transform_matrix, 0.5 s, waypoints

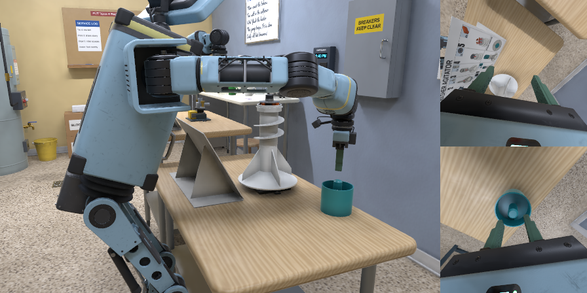R 619 -247 162, 0 0 -100, 67 75 0, 42. L 421 353 400, 0 0 -100, 95 31 0, 80. Base. Camera -125 -1123 494, 34 91 -24, 94 -35 -1
right matrix: -0.747 0.665 -0.002 0.619 0.665 0.747 0.002 -0.247 0.003 0.001 -1.000 0.162; gripper: 0.042
left matrix: -0.311 0.950 0.000 0.421 0.950 0.311 0.002 0.353 0.002 0.001 -1.000 0.400; gripper: 0.080
base: 0.000 0.000 0.000

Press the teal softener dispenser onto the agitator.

right matrix: -0.746 0.665 0.000 0.619 0.665 0.746 0.002 -0.248 0.001 0.002 -1.000 0.135
